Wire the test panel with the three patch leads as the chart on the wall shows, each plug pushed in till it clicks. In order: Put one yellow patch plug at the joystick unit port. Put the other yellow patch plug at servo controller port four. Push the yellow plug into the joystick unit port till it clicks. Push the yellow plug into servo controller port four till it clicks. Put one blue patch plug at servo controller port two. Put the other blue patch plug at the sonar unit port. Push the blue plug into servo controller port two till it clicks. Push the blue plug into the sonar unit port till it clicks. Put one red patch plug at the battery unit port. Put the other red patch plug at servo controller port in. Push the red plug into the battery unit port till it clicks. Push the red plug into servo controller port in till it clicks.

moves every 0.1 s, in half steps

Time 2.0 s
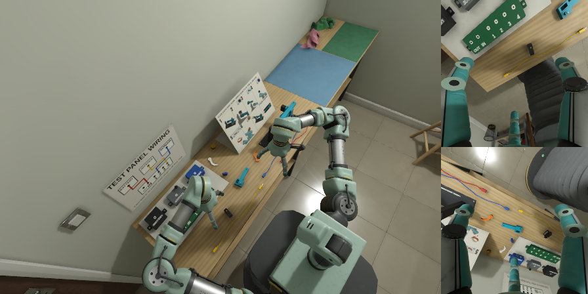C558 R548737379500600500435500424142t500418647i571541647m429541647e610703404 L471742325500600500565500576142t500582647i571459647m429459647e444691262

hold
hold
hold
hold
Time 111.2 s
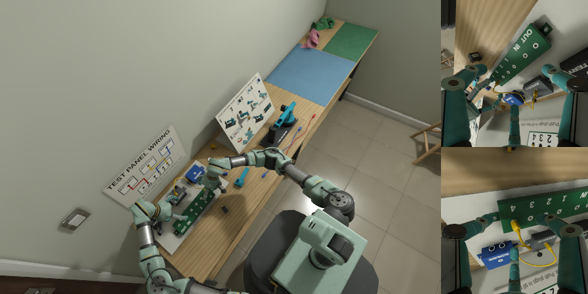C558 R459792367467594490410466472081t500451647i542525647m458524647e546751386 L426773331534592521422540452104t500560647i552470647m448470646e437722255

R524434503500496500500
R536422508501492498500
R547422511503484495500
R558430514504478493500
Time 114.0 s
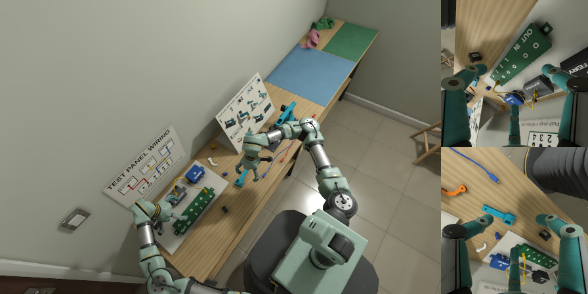C558 R517769378495600493449492414081t500451647i543525647m458524647e584723406 L426773331534592521422540452104t500560647i552470647m448470646e437722255

hold
L513498500501508502500t500498500i497501500m505502501
L523500501499516502500t500490500i490505500m511506501
L538502507499528504500t500490500m511506500
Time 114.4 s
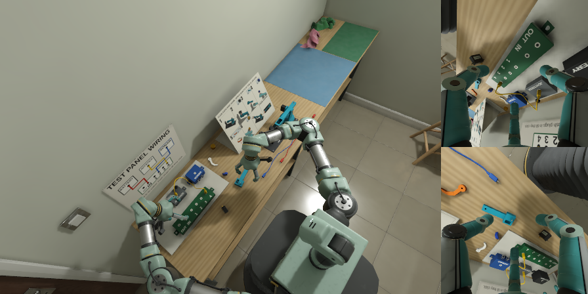C558 R517769378495600493449492414081t500451647i543525647m458524647e584723406 L428773332534592519419539457090t500554647i546473647m455474647e437722255

L545504511500534506500t500491500i490506500m510506500
L552504513500540508500t500495500i490506500m510506500
L556506512498542509500t500496500i490506500m510505500
L556506512498542507500t500490500i496503500m505503500
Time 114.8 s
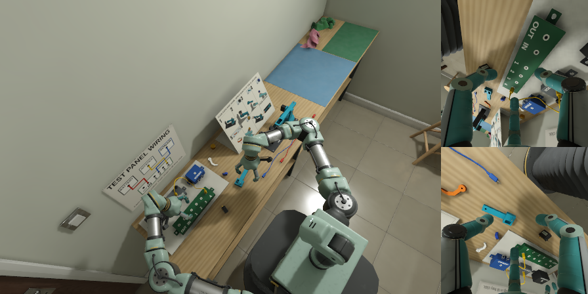C558 R517769379495600493449492414081t500451647i543525647m458524647e584723406 L437775334534594510409535478068t500546647i535480647m466480647e438721260

L556506512498542507500t500489500i495503500m504502500
L554508513500542506500t500493499i490506498m510506498
L553508511500542508500t500498500i497502500m501501500
L553508511500542506500t500499500
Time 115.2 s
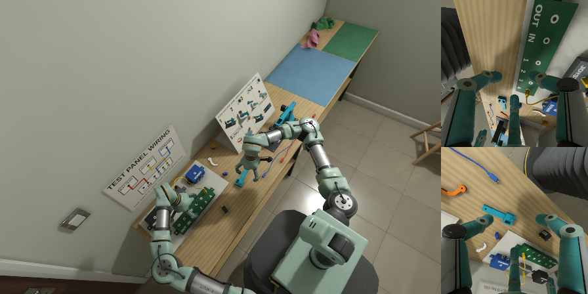C558 R517769379495600493449492414081t500451647i543525647m458524647e584723406 L446777337531595501405531503053t500537646i529483646m471484646e440720265

R501496498 L555506510498542507500
L555506510498540507500t500499500
L555506510500540508500
L555510510502540508500
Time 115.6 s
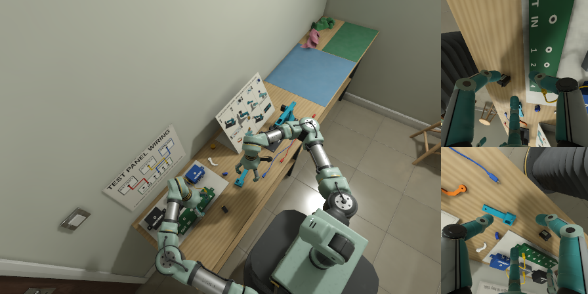C558 R517769379495600493449492414081t500451647i543525647m458524647e584723406 L456778339526596493407526527056t500536646i531482647m469482647e442718271

L555514510502542508500
L555520510505542509500
L554522513505542509500
L555524515507540508500
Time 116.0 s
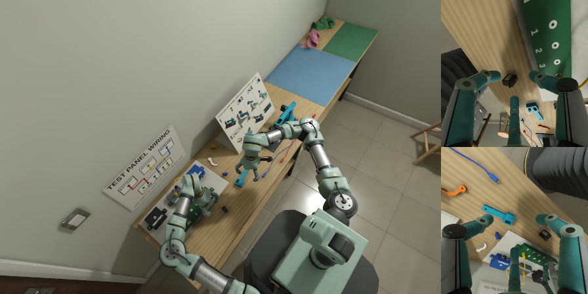C558 R517768379495600493449492414081t500451647i543525647m458524647e584723406 L465782341518598490416521551056t500536646i531482647m469482647e445718277

L555524515507540508500
L554524513507540510500
L552524513507540510500e518518532
L550528512507540508500
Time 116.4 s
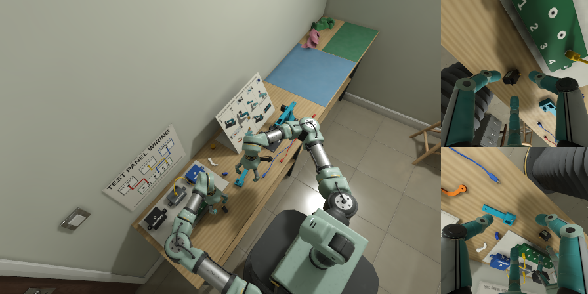C558 R517768379495600493449492414081t500451647i543525647m458524647e584723406 L475787344509599490431514571056t500536646i531482647m469482647e448720282

L544538508506534506500
L530554503506524505500
L514568498
L505566496
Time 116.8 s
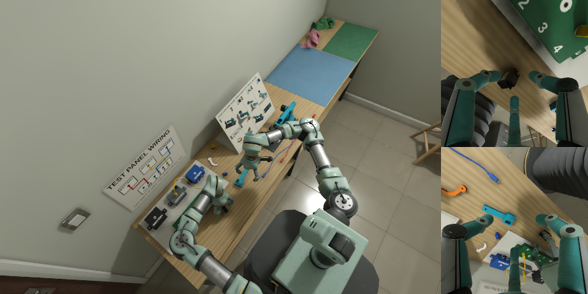C558 R517768379495600493449492414081t500451647i543525647m458524647e584723406 L479797346505600492441510580056t500536646i531482647m469482647e450726286

L501552498
L502530499
hold
hold
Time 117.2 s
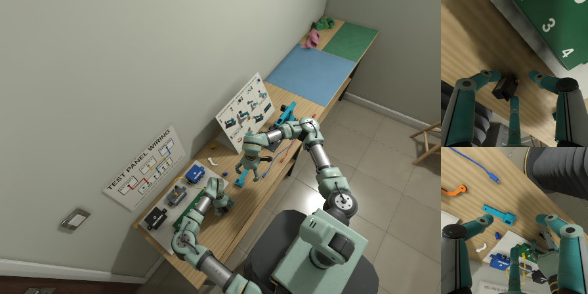C558 R517768379495600493449492414081t500451647i543525647m458524647e584723406 L480803346506600492441510580056t500536646i531482647m469482647e451731286

hold
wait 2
L499496496
L498496494
hold
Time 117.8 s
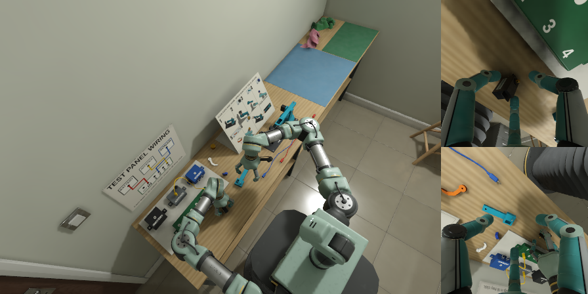C558 R517769379495600493449492414081t500451647i543525647m458524647e584723406 L479803346506600492441510580056t500536646i531482647m469482647e451731286

hold
L499498496
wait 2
Li491505500m508505500
Li492505502m508505502
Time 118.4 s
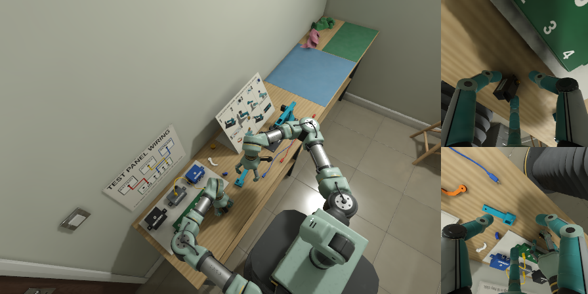C558 R517769379495600493449492414081t500451647i543525647m458524647e584723406 L479803345506600492441510580050t500536646i527485647m472484647e451730285

Li491505501m508505501
Li490506499m510505500
Li490506498m511506498
hold
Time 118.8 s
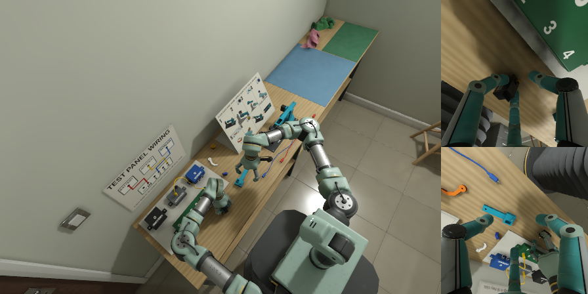C558 R517769379495600493449492414081t500451647i543525647m458524647e584723406 L479803345506600492441510580034t500536646i517491647m483490647e451731285

Li496502499
Li494502498m507503498
Li491502498m510504498
Li489502497m512504497
Li486502496m514504495
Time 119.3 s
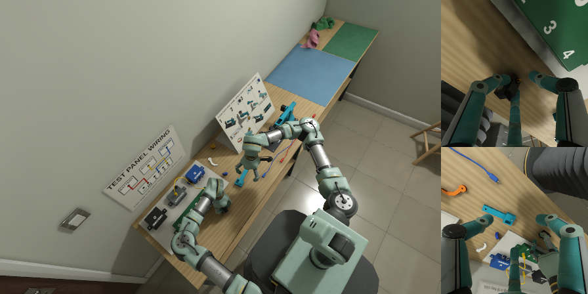C558 R517768379495600493449492414081t500451647i543525647m458524647e584723406 L479803345506600492441510580031t500536646i516492648m485493648e451730285

Li484502494m516503493
Li483502492m515502493
hold
L503496495503500503500
L506494492508500506500
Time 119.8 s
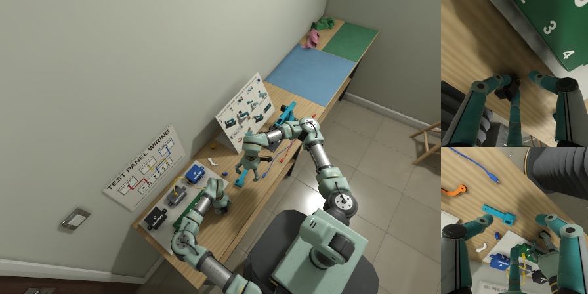C558 R517769379495600493449492414081t500451647i543525647m458524647e584723406 L479803345505600492441509580031t500536646i515493647m484493648e451730285

L510492486513500509500
L513490481516500512500
L514490479519500513500
L514490479519500515500
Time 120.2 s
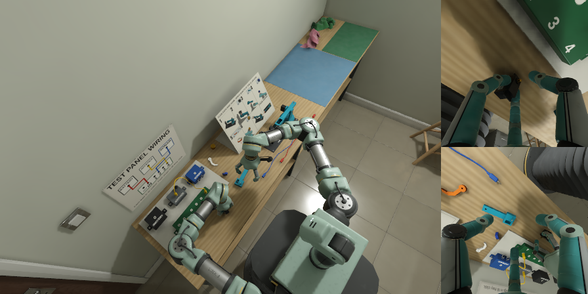C558 R517769379495600493449492414081t500451647i543525647m458524647e584723406 L481802344500600500440500580031t500536646i515493647m484493648e448730282

L513492479521500514500
L513494479521500514500
L514498477521500514500
L514500477519500515500
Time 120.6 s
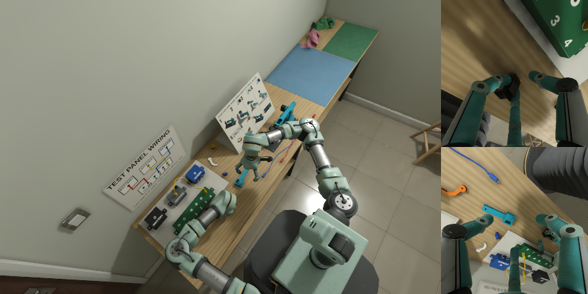C558 R517768379495600493449492414081t500451647i543525647m458524647e584723406 L483801340489598514441482579031t500536646i515493647m484493648e446730278

L514502477519500515500
L514504479519500515500
L513506481516500512500
L510506484511500509500
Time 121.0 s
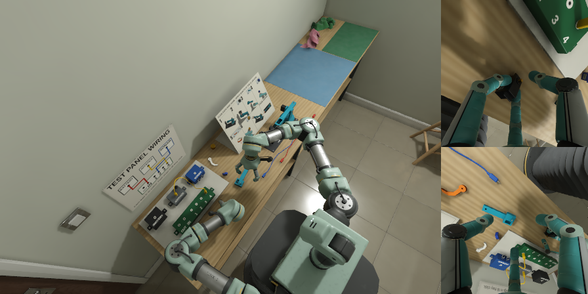C558 R517768379495600493449492414081t500451647i543525647m458524647e584723406 L485801337480594526444467576030t500536646i515494647m484495647e445730277

L505506490506500505500i498497500m503497499
Li497495500m505494499
L501504496500500500500i496492500m508492498
Li493492499m511492497
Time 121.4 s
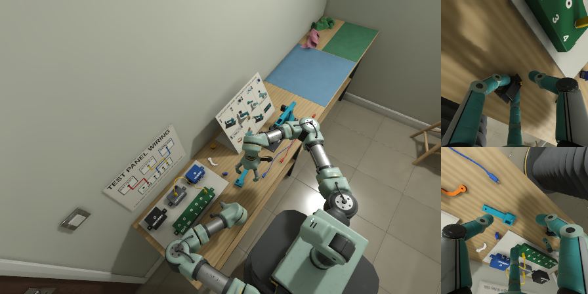C558 R517769379495600493449492414081t500451647i543525647m458524647e584723406 L486802337478593529444464575033t500536646i516491647m484491647e446731277

Li491495498m513494496
L499502496i488500497m514499496
L500504494
L502504491
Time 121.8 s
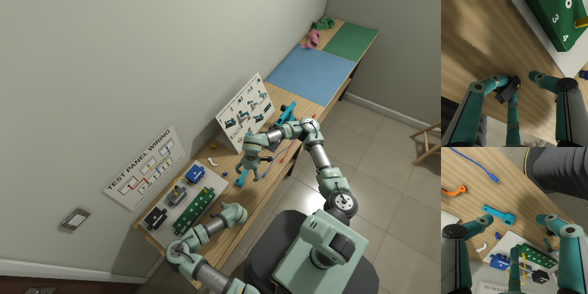C558 R517768379495600493449492414081t500451647i543525647m458524647e584723406 L486802336478593529444464575035t500536646i516487648m485487648e445731277

L505506488
L507508488
L508512485
L508512485
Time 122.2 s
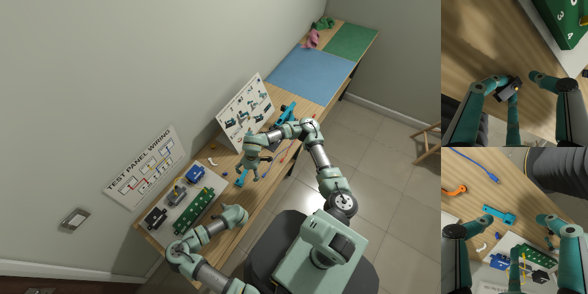C558 R517769379495600493449492414081t500451647i543525647m458524647e584723406 L487803335478593529444464575035t500536646i516487649m485487648e446732277

L507510488
L505510488
hold
L502508493
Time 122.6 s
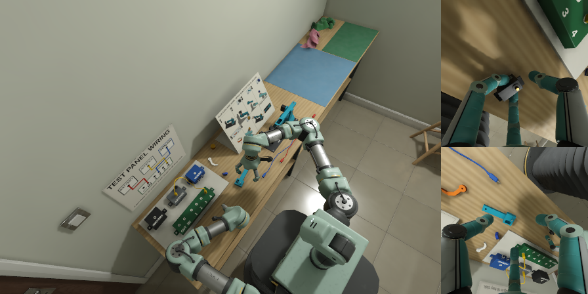C558 R517768379495600493449492414081t500451647i543525647m458524647e584723406 L488804334478593529444463575033t500536646i517491648m486490647e446732277

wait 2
L500502494i495502498m501503499
L498498494i493503496m501505499
L496494501500498500500i490503495m502506498
L493492511500496500500i487502494m505505497
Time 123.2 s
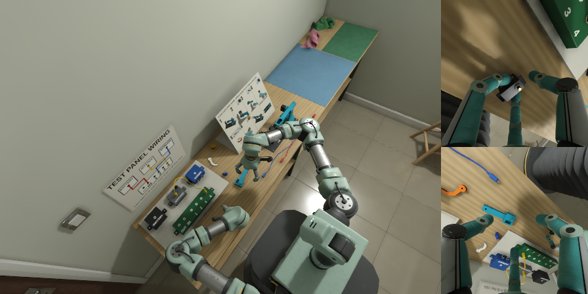C558 R517769379495600493449492414081t500451647i543525647m458524647e584723406 L488804333478593529444464575031t500536646i515493647m483494647e446732277

L490492516500492500500i486501494m509502497
L489494518500492500500i486500495m513498496
L487496521500492500500
L489498518500492500500
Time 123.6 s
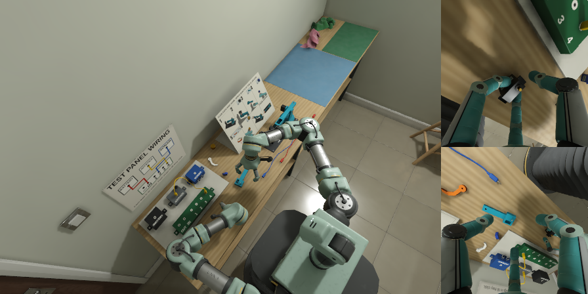C558 R517768379495600493449492414081t500451647i543525647m458524647e584723406 L486803337477593527441464572031t500536646i513491646m482494648e446732278

L491502513
L495504506
L498504501
hold
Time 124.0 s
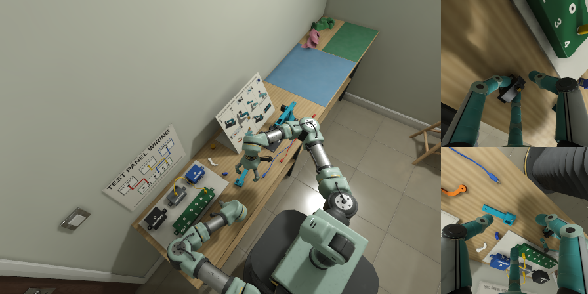C558 R517768379495600493449492414081t500451647i543525647m458524647e584723406 L485804339476593527439464571031t500536646i513491647m482494648e447733279

Li500502500m507497498
Li500503500m511496497
Li499504500m514494496
Rt500504500i497498500m503498500 Li497502499m508500497
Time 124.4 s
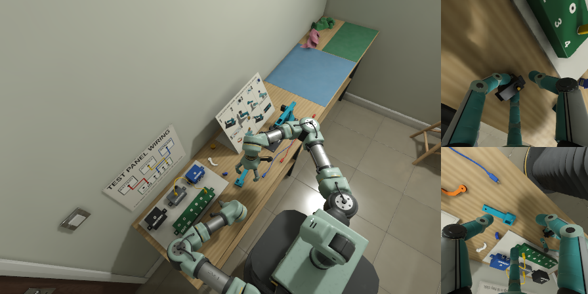C558 R517768379495600493449492414081t500451647i543525647m458524647e584723406 L485804339476593527439464571032t500536646i518494648m486491647e447733279

R503496497t500512500i490494500m510494500 Li497499499m501501500
R507496496t500512500 L501498496t500501500i497498499m496502501
R511496497t500512500i489494500m511494500 L501484498t500503500i499497499m495501501
R515496495502502499500t500512500i489493500m511493500 L501466498t500504500i501496499m495499500
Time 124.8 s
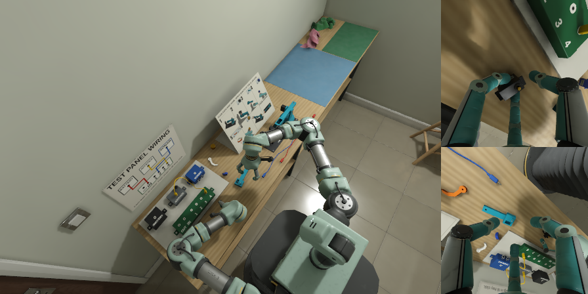C558 R518768379495600493449492414058t500464647i533519647m468519647e585723406 L485804339476593527439464571034t500537646i518493648m483492647e447732279

R518496497t500513500i489493500m512493500 L501444496t500505500i503496500m495498500
R518494497501504498500t500511499i488493499m511494499 L501430489502498501500t500506500i513491499m487491499
R518494497t500508497i489494496m511494496 L497432482503490503500t500503500i513491499m487491499
R518494497501504498500t500503500i497498499m503498499 L492444473504480507500t500499500
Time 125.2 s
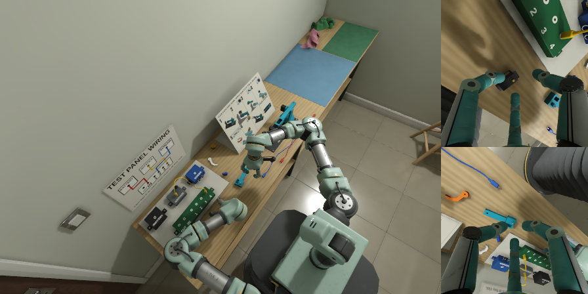C558 R521768379496600494447493415027t500479646i519511646m481511646e587723407 L484793338475593527438463569055t500544646i527485647m473486647e446725278

R518496497t500506499i492496497m508495497 L489462470503470510500t500496500i504497500m496496500
R518496497502502499500t500514494i482490490m518490490 L487474471506462513500t500494500e512460519
R518496497502502499500t500502500i498499500m502499500 L489484470506458513500t500495500e519450528
R518496497502502499500t500494503i507504504m492504504 L487486471507458515500e524442532
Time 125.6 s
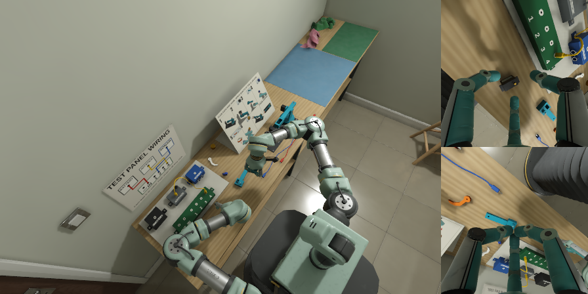C558 R524768378497600495446494416002t500488642i507504641m493504641e590722407 L482788333463590524427456553058t500538647i531482646m469482647e447717281

R518494497502502499500 L489486470506458513500e526448532
R518494497502504499500 L489486470506458513500t500499500e528454531
R518494497 L487486471506456513500
R518496497501504498500 L487486471505456515500
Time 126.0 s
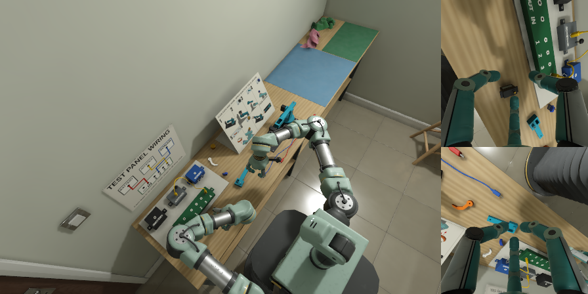C558 R527767378497600496444495417024t500480647i517510646m482510646e593722407 L479785327451586516420449531057t500536647i531482646m469482647e452708286

R518496497 L485486471505456515500e525474526
R518496497501502498500 L486486473507458515500
R518496497502502499500 L485486471506458513500
R518494497502502499500 L487488471504458513500
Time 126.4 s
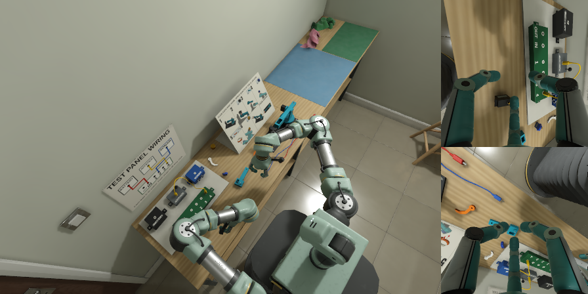C558 R530767379498600497443496418024t500480647i517510646m482510646e595722407 L476783323441580504420441507056t500536647i531482646m469482647e456705291

R518494497502504499500 L486494473500458515500
R518496497 L487502477496458516500
R518496497502504499500 L487508479495458516500
R518496497 L487510479492458515500
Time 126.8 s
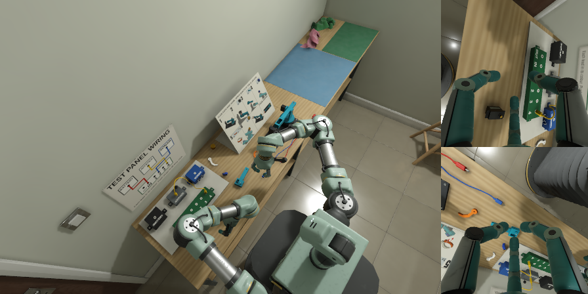C558 R534767379498600498441497419024t500480647i517510646m482510646e598722407 L474783318435575486426433488056t500536647i531482646m469482647e459706295

R518494497501502498500 L487508479492458515500
R518494497501502498500 L485508479492458515500e522508523
R517494495 L485510479493458517500
R517496495502504499500 L485508479493460517500e521506521
